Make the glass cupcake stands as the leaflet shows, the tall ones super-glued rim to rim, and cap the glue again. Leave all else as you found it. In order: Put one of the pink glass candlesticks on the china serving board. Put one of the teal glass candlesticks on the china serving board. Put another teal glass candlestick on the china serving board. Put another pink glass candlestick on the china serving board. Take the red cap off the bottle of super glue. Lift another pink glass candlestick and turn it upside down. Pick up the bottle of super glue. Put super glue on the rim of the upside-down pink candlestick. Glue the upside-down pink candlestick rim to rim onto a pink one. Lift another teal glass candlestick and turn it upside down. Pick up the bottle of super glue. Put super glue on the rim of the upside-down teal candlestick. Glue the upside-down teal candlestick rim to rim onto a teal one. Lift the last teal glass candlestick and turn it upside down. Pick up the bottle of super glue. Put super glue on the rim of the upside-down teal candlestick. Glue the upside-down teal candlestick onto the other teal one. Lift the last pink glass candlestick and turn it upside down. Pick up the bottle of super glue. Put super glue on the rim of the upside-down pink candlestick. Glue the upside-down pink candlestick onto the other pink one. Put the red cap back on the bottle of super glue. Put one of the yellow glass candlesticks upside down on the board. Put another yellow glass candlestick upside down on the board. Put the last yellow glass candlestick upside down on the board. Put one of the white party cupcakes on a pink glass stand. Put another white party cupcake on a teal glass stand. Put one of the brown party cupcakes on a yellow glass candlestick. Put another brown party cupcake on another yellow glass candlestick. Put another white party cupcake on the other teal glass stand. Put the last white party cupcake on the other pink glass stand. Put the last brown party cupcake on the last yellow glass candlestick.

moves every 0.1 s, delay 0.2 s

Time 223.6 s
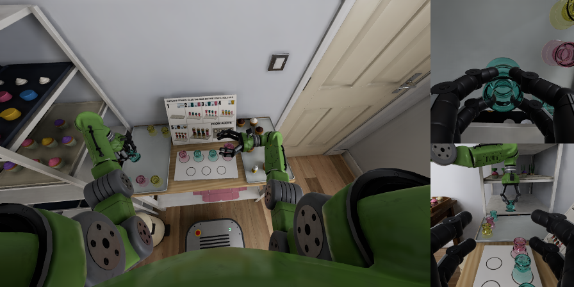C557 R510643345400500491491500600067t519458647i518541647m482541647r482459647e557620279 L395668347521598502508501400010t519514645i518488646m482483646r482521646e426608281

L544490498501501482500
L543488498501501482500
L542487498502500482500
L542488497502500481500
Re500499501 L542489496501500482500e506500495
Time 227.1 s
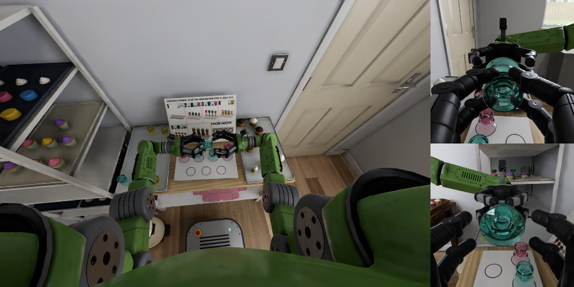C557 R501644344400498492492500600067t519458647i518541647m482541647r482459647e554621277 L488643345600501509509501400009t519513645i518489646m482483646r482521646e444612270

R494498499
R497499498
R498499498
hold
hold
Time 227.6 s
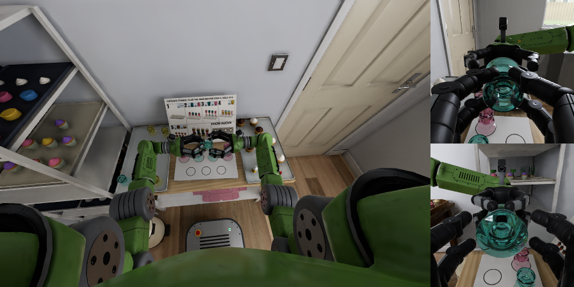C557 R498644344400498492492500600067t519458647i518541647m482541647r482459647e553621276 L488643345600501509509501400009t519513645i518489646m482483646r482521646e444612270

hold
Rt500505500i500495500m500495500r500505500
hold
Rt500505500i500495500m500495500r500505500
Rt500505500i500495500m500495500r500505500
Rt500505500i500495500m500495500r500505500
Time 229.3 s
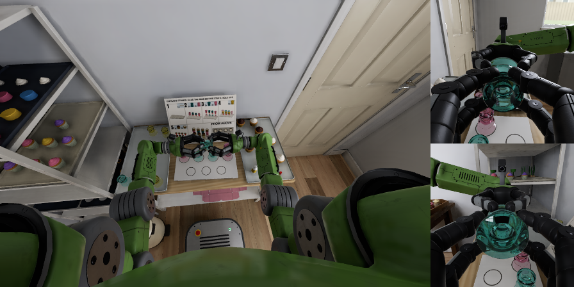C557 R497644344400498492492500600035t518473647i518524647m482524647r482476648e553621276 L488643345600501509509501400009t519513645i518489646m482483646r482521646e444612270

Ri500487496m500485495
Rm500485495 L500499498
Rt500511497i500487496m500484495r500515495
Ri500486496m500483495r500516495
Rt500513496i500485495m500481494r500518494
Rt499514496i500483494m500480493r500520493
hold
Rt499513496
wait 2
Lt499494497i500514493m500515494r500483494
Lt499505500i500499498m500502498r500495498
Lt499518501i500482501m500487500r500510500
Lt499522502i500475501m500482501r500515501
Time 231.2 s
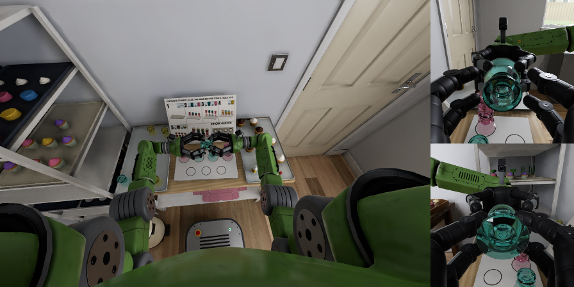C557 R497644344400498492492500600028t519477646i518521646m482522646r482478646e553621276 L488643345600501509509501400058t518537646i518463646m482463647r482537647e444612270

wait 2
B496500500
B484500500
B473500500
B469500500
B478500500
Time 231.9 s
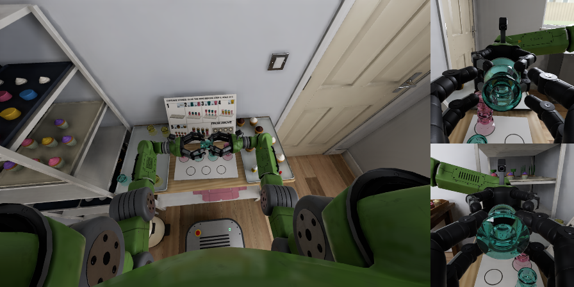C557 R498644342400498492492500600028t519477646i518521646m482522646r482478646e554621270 L488644342600501509509500400056t518536647i518464647m482464647r482536647e445612264

hold
hold
Ri500488496m500485495r500515495
Rt499511497i500486496m500483495r500517495
Rt499512496i500484495m500481494r500519493
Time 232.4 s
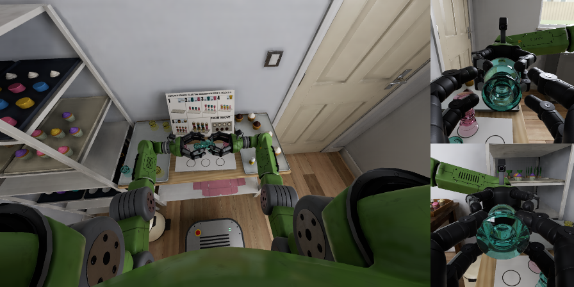C556 R493648345400498492492499600028t519477646i518521646m482522646r482478646e549626279 L484647346600501510510501400056t518536647i518464647m482464647r482536647e440617272

Rt499513496
hold
hold
L500501502
hold
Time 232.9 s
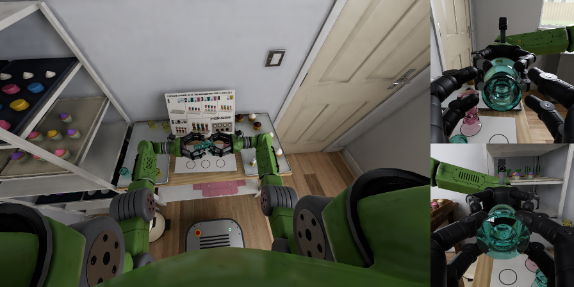C557 R494642340400498492492499600028t519478646i518521646m482522646r482478646e550620273 L485642341600501509509501400056t518536647i518464647m482464647r482536647e441611267

Lt500498500i500502500m500502500r500498500
R501499498 L498499497t500496499i500506499m500506499r500494499
R503498496 L496498496t500498500i500502500m500502500r500498500e499503498
R505498497 L493498497t500496499i500506499m500506499r500494499
R507499499 L490499498t500501501i500498501m500499501r500501501
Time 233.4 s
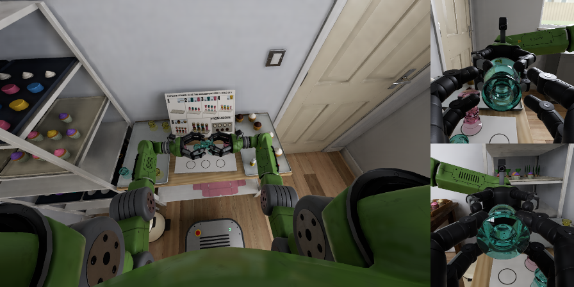C557 R494642341400498492492500600028t519478646i518521646m482522646r482478646e550620273 L484642341600501509509501400051t518534646i518467646m482467646r482533646e441611266

R509499501 L487500499
R510500502 L486501499
R509499502500500498500 L487503499500500501500i500499500
R509497502501500495500 L490506499500500502500
R508495504501500490500 L495513501500500503500
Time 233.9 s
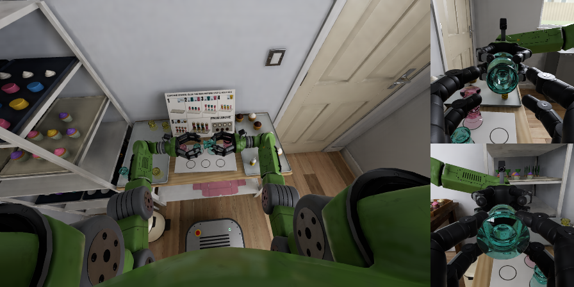C557 R498642342400498492492500600027t519478646i518521646m482522646r482478646e551619274 L478642342600501509509501400052t518534647i518466647m482467647r482533647e438611268

R507495507501500487500 L500521504500500505500
R505494511502500484500 L507525506500500506500
R504494512502499482500 L514527506499500507500
R504493513502499481500 L521526503499499506500
R505493512502500481500 L527524499500499506500
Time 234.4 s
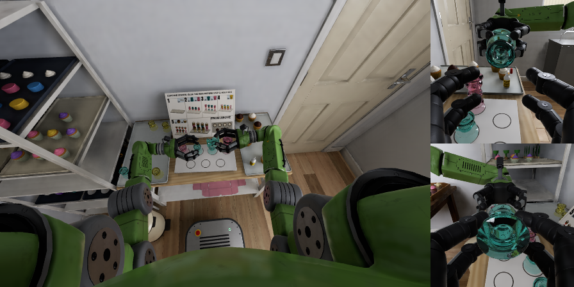C557 R502640346402521493492499600027t519478646i518521646m482522646r482478646e552615277 L478652344599508509509501400052t518534647i518466647m482467647r482533647e438614272

R505493512502500481500 L534523496500498506500
R504494511502500481500 L538521495500498505500
R504493511502500481500 L540522494499498505500
R504494511502500481500 L540522494500498505500
R503493512502500481500 L539522494500498504500
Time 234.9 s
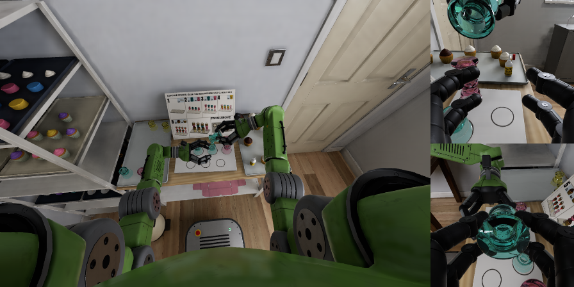C557 R505639353415553493491499600027t519478646i518521646m482522646r482478646e550609282 L495665344598518510510501401052t518534647i518466647m482466647r482533647e444619268

R503494511502500481500 L538520495500498504500
R503494511502500481500 L537518495500497503500
R503494511502500481500 L535515495500497502500
R503493511502500481500 L534513495500496501500
R503494511502500481500 L533511497500496501500
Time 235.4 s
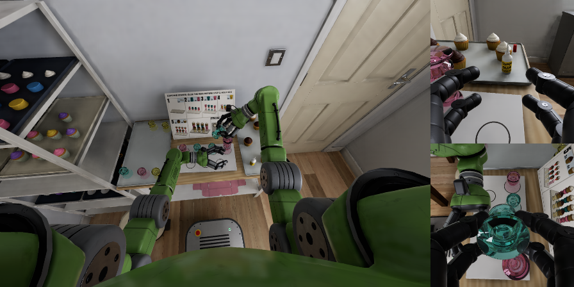C557 R507637360441581495490500600027t519478646i518521646m482522646r482478646e546602289 L517677341596525513513501401052t518534647i518466647m482466647r482533647e451623266

R502495510502500483500 L532510497500496500500
R501496508502500486500 L531509498500496500500
R501497506501500490500 L530509498500496500500
R501498503501500493500 L529509499500497500500
R501499501 L526511499500497500500
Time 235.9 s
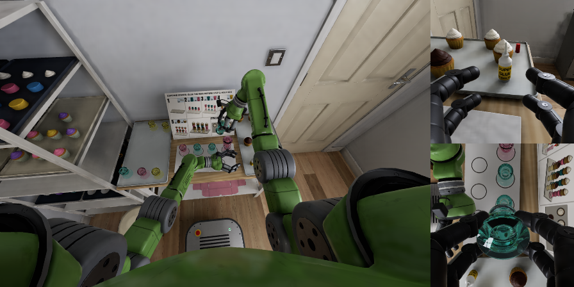C557 R509636366466594497490500600026t519479646i518521646m482522646r482479646e541596294 L533683341595525519520501402052t518534647i518466647m482466647r482533647e456626265

L521510499
L514509499
L509506500
L505504500
L502502500
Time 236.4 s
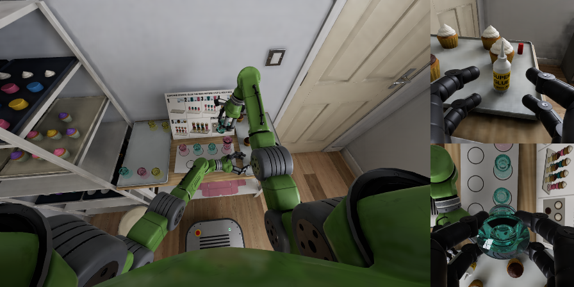C557 R509636366469595497490500600026t519479646i518521646m482522646r482479646e540596295 L543688341594525522522501402052t518534647i518466647m482466647r482533647e460627268

hold
hold
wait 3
R499499498 L499499498
hold
hold
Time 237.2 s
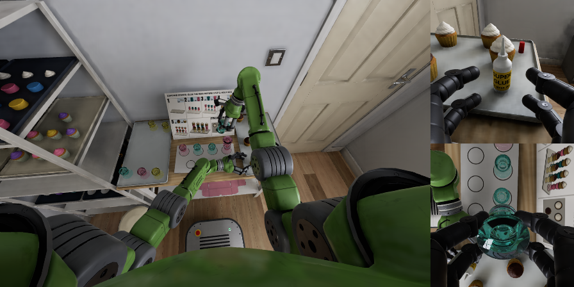C557 R509636366469595497490500600026t519479646i518521646m482522646r482479646e540596295 L544689341594525522522501402052t518534647i518466647m482466647r482533647e461628269

hold
L501500500
L503501500
L505501501
L508501501
L510502502
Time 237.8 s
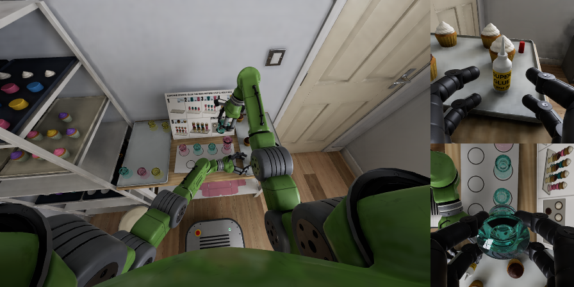C557 R509636366469595497490500600026t519479646i518521646m482522646r482479646e540596295 L545690341594525522522501402052t518534647i518466647m482466647r482533647e461628270

L512503503
L513503503
L512503502
L510503501
L509502500
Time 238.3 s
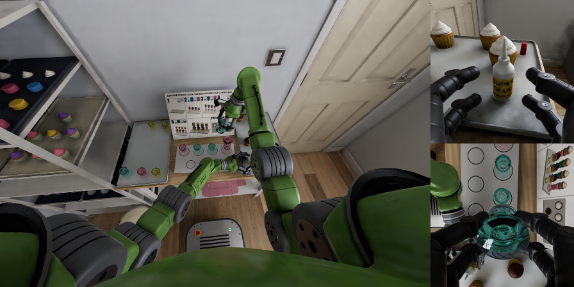C557 R509636366469595497490500600026t519479646i518521646m482522646r482479646e540596295 L551691343594525522522501402052t518534647i518466647m482466647r482533647e466628274

L506501500
L504500500
hold
hold
hold
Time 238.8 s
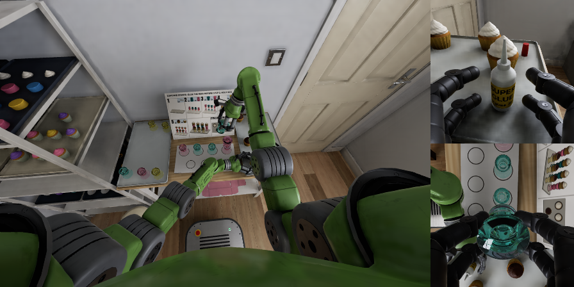C557 R509636366469595497490500600026t519479646i518521646m482522646r482479646e540596295 L554693344594525522522501402052t518534647i518466647m482466647r482533647e468627276

Lt500496500i500503500m500503500r500497500
Lt500494500i500505500m500506500r500494500
Li500505500
Lt500494500i500505500m500506500r500494500
Lt500494500i500506500m500506500r500494500
Lt500494500m500506500r500494500
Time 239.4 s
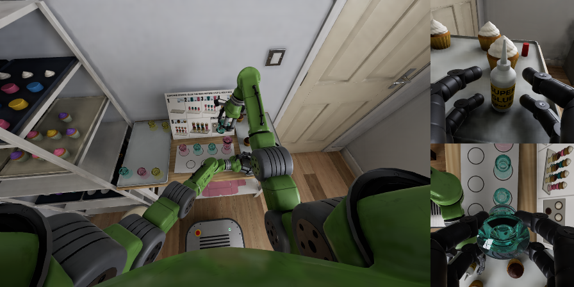C557 R509636366469595497490500600026t519479646i518521646m482522646r482479646e540596295 L554693344594525522522501402043t518529647i518470647m482471647r482528647e468627276

Lt500494500i500506500m500506500r500494500
Lt500494500i500506500m500506500r500494500
Lt500494500i500506500m500506500r500494500
Lt500494500i500506500m500506500r500494500
Lt500497499i500502499m500503499r500497499
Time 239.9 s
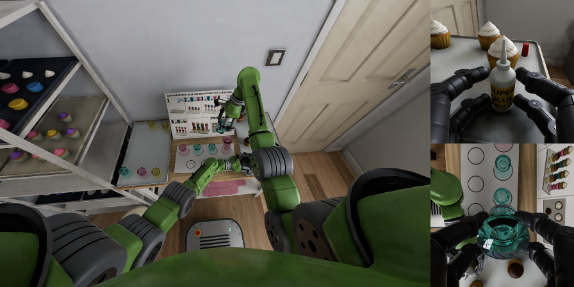C557 R509636366469595497490500600026t519479646i518521646m482522646r482479646e540596295 L554693344594525522522501402025t518520647i518478647m482479647r482521647e468627276

Lt500495498i500507498m500508497r500492497
Li500507497
Lt500495498
hold
hold
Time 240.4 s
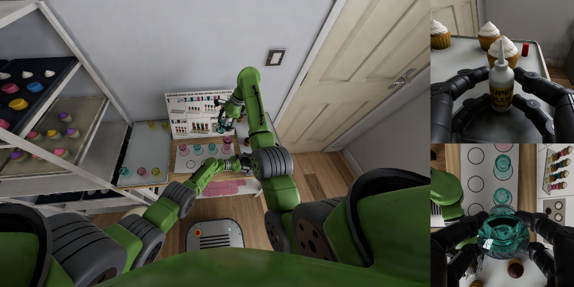C557 R509636366469595497490500600026t519479646i518521646m482522646r482479646e540596295 L555693344594525522522501402022t518518647i518480647m482480647r482519647e468627276

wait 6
L499498499
L499495499
L500491499
L499488499
L498486498502500500500
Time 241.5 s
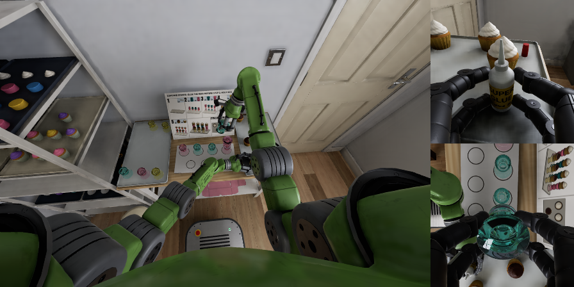C557 R509636366469595497490500600026t519479646i518521646m482522646r482479646e540596295 L554691344594525522522501403022t518518647i518480647m482480647r482519647e467627275

L497484498505501501500
L496484498509502502500
L495484499512502503500
L493484499515503504500
L493484499517504505500
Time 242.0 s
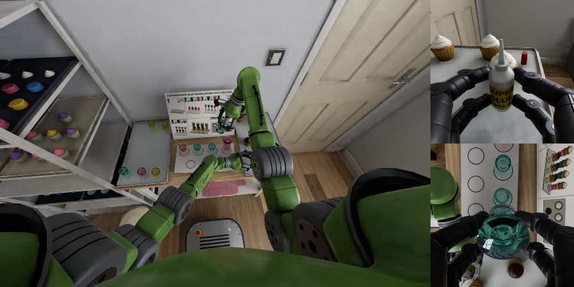C557 R509636366469595497490500600026t519479646i518521646m482522646r482479646e540596295 L553684344594526523521510403022t518518647i518480647m482480647r482519647e464627270

L492484498518504505500
L491484498518503505500
L489486498518503505500
L488487499518503505500
L485489501518503506500
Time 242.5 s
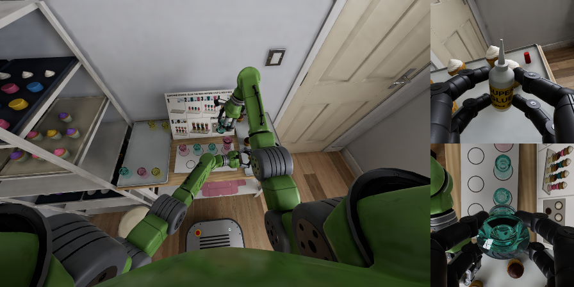C557 R509636366469595497490500600026t519479646i518521646m482522646r482479646e540596295 L549676344593527525512542410022t518518647i518480647m482480647r482519647e460627263

L483490503518503506500
L481492504518502506500
L481493504518502507500
L480493504518502507500
L480493503518502507500
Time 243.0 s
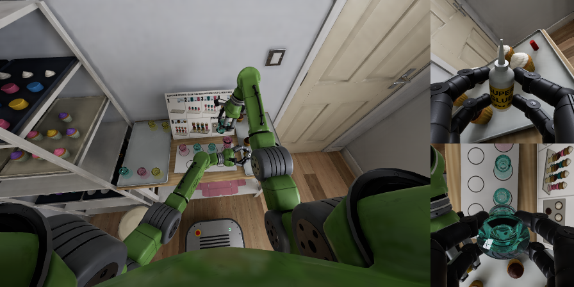C557 R509636366469595497490500600026t519479646i518521646m482522646r482479646e540596295 L540671345591529530502570428022t518518647i518480646m482480647r482519647e456628257

L480493503518502506500
L481493503517502506500e495499494
L481493503517502507500
L481492504518502507500
L480494503518502507500
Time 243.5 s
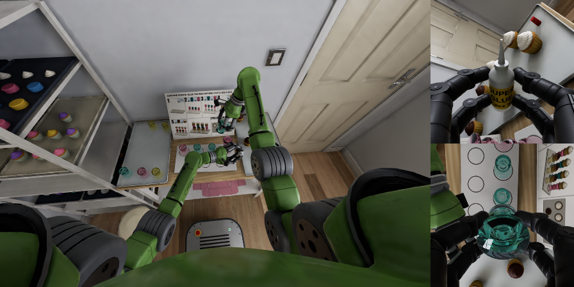C557 R509636366469595497490500600026t519479646i518521646m482522646r482479646e540596295 L530668348589529536490588454022t518518647i518480646m482480647r482519647e453628253

L480494504518502507500
L480494506517502508500
L480495506517502508500
L478496507517501509500
L478498508517501509500
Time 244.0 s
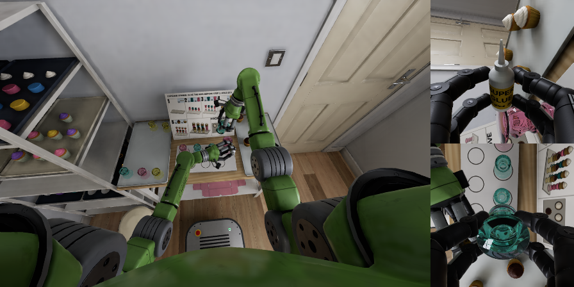C557 R509637366469595497490500600026t519479646i518521646m482522646r482479646e540597295 L520665351586529542476596485022t518518647i518480646m482480647r482519647e451631250

L479497508516502510500
L479496507516502510500
L479496507517501509500
L478498507517501509500
L478498508516502510500
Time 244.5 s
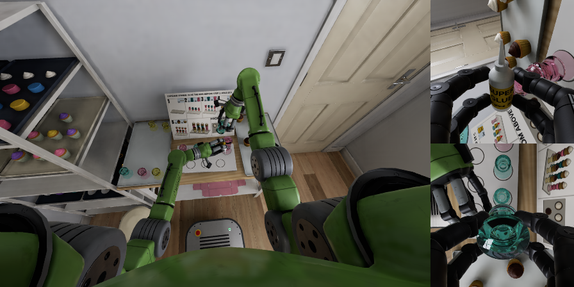C557 R509637366469595497490500600026t519479646i518521646m482522646r482479646e540597295 L508664355583529548459590515022t518518647i518480646m482480647r482519647e449632249

L479498508516502510500
L480498509516501510500
L481499510516500510500
L486499512516500511500
L492501513515499511500
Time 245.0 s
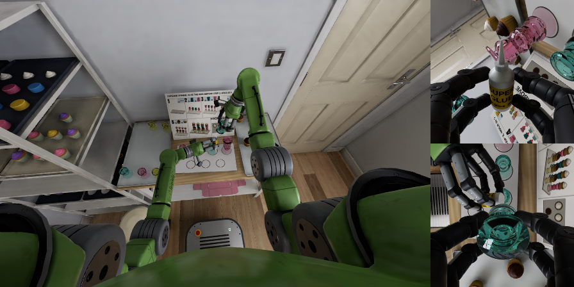C557 R509637366469595497490500600026t519479646i518521646m482522646r482479646e540597295 L497664360579528555445573541022t518518647i518480646m482480647r482519647e448634250

L496503514515498512500
L498504515515497512500
L499506514513497511500
L499506512511498509500
L499506508508498507500
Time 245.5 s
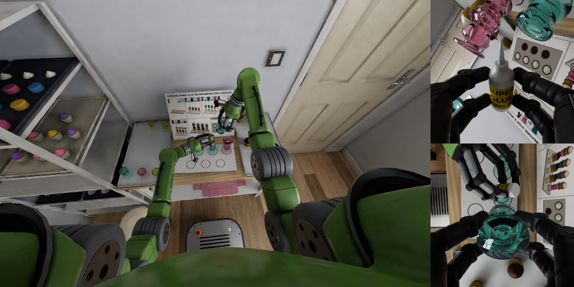C557 R509637366469595497490500600026t519479646i518521646m482522646r482479646e540597295 L493665368572527564432546557022t518518647i518480646m482480647r482519647e449635252

L500506504505498504500
L501504501502499502500
Rt500511496m500480493r500519493 L500502500
L500500499
hold
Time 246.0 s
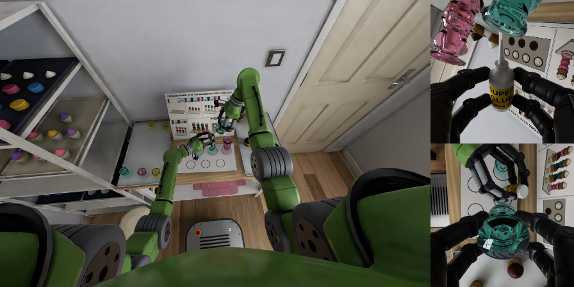C557 R509637366469595497490500600026t519479646i518521646m482522646r482479646e540597294 L493669372568527568427534559022t518518647i518480646m482480647r482519647e449636253

hold
L500500499
L500501499
L500502499
L500503498
L500504498
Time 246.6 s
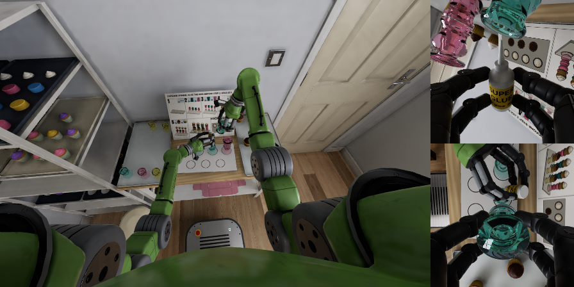C557 R509637366469595497490500600026t519479646i518521646m482522646r482479646e540597295 L493669372568527568427534559022t518518647i518480646m482480647r482519647e449636253

L500504499
L500503499
hold
hold
hold
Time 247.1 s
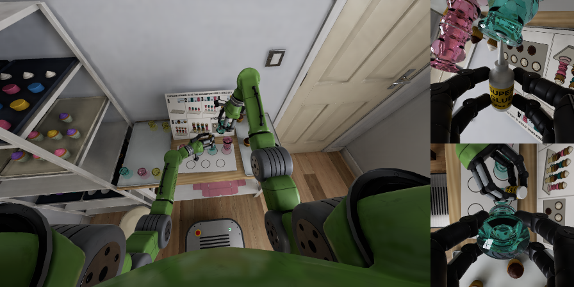C557 R509637366469595497490500600026t519479646i518521646m482522646r482479646e540597295 L493672372568527568427534559022t518518647i518480646m482480647r482519647e449637253

L501500498
L503500496i500505499m500508497
L504499495
L504498496
L505499497
L505499497
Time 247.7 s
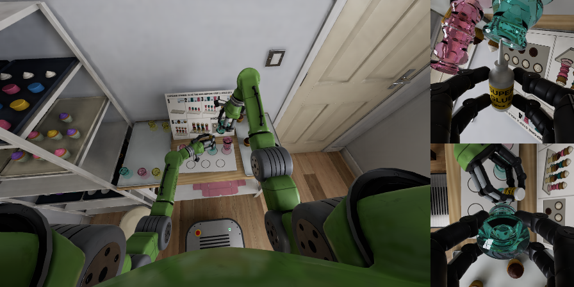C557 R509637366469595497490500600026t519479646i518521646m482522646r482479646e540597295 L494672370568527568427534559023t518518647i518479647m482480647r482519647e449637252

L505499497
L505499498
L505499499
L505499500
L505499501
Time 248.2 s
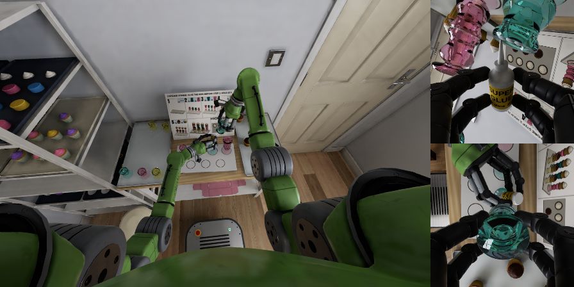C557 R509637366469595497490500600026t519479646i518521646m482522646r482479646e540597295 L497672370568527568427534559023t518518647i518479647m482480647r482519647e449637251

L505499502
L504499502
L503500502
L503500503
L503499503
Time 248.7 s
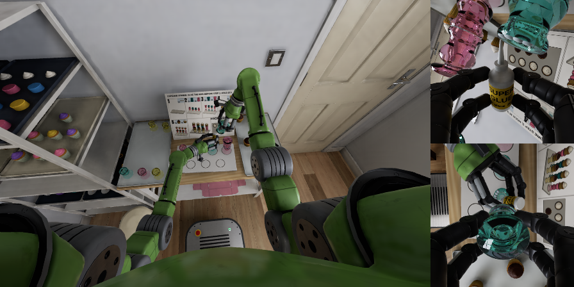C557 R509637366469595497490500600026t519479646i518521646m482522646r482479646e540597295 L499672371568527568427534559023t518518647i518479647m482480647r482519647e450637253

L502499504
L501499504
L501499504
L500499504
L500499504
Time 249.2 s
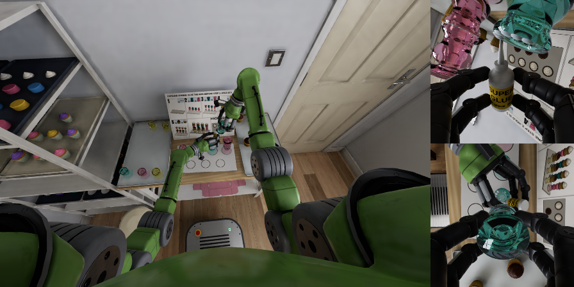C557 R509637366469595497490500600026t519479646i518521646m482522646r482479646e540597295 L500672374568527568427534559023t518518647i518479647m482480647r482519647e450637256

L499499504
L498499504
L497499504
L497499503
L496499503
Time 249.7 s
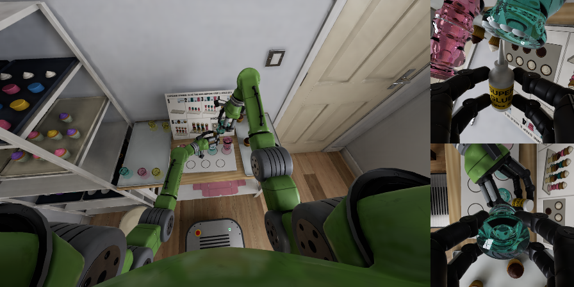C557 R509637366469595497490500600026t519479646i518521646m482522646r482479646e540597295 L500672377568527568427534559023t518518647i518479647m482480647r482519647e450636259

L496499502
L495499502
L495499501
L495499500
L495499499
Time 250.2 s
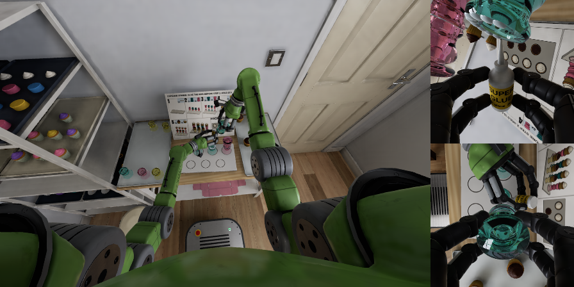C557 R509637366469595497490500600026t519479646i518521646m482522646r482479646e540597294 L497672378568527568427534559023t518518647i518479647m482480647r482519647e450636260

L495499499
L495499498
L495499498
Rt499511496i501484495m501480493r501520492 L496499497
L496499496
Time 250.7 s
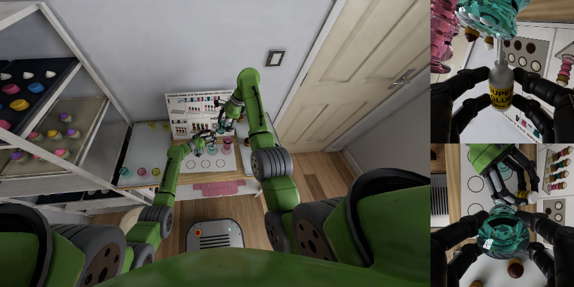C557 R509637366469595497490500600026t519479646i518521646m482522646r482479646e540597294 L495672378568527568427534559023t518518647i518479647m482480647r482519647e449636260

L496500496i500507498
L496499496
L497499495
L497499494
L498500494
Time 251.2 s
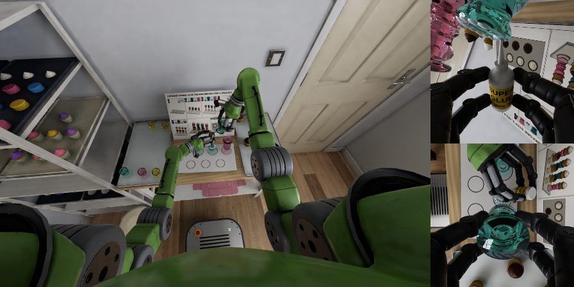C557 R509637366469595497490500600026t519479646i518521646m482522646r482479646e540597295 L493672376568527568427534559022t518518647i518480647m482480647r482519647e449636258

L498499494
L499499494
L500499494
L501499494
Ri501484495m501480493r501520493 L501499494e500497497
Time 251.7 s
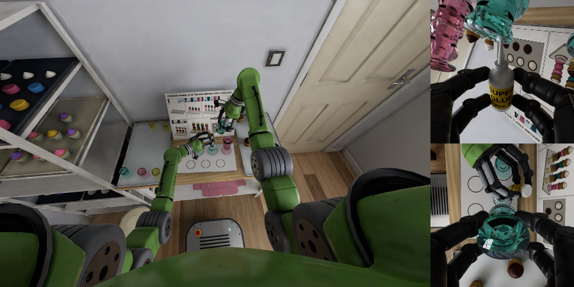C557 R509637366469595497490500600026t519479646i518521646m482522646r482479646e540597295 L492672374568527568427534559022t518518647i518480647m482480647r482519647e449637255

Ri501484495m501480493r501520493 L501499496
Ri501484495m501480493r501520493
Ri501484495m501480493r501520493
Ri501484495m501480493r501520492 L500499499
Ri501484495m501480493r501520492
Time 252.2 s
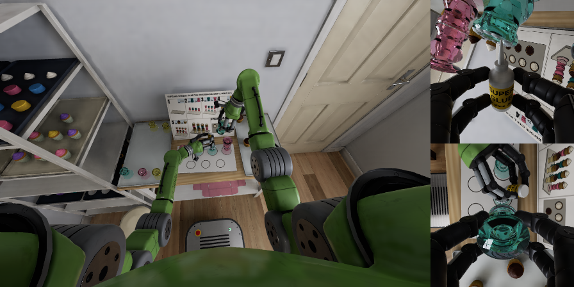C557 R510638367469595497490500599026t519479646i518521646m482522646r482479646e541597295 L493672373568527569427534559022t518518647i518480647m482480647r482519647e450637255

Ri501484495m501480493r501520493
Ri501484495m501480493r501520493 L500497499
Ri501484495m501480493r501520493 L500495499
Ri501484495m501480493r501520493 L500494499
Ri501484495m501480493r501520493 L500493497
Ri501484495m501480493r501520493 L500492495499500499500
Ri501484495m501480493r501520493 L499492491496501496500
